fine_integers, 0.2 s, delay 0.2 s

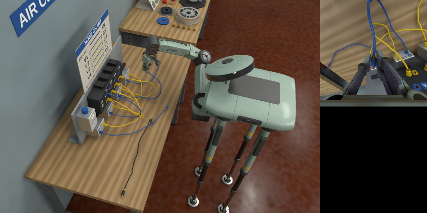R 643 -200 211, 18 -9 -98, 43 90 0, 15. Base. Camera 216 1169 1528, 15 -63 -76, -96 -28 4
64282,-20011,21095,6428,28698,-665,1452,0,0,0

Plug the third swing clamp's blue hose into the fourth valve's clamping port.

67912,-15064,24460,2147,29237,-297,0,0,0,0
